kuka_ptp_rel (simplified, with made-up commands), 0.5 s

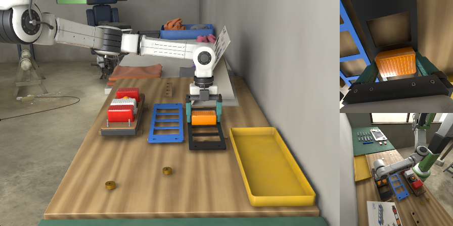R joints -76 73 90 64 -75 -82 90, 779 365 28, 0 0 -100, 98 18 0, 94. Torso joints 472. Base. Camera 937 -939 533, -20 92 -35, 98 20 -3

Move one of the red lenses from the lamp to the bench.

PTP_REL {A1 -5.21, A2 6.50, A3 -3.00, A4 8.53, A5 -4.52, A6 -6.92, A7 -2.13}
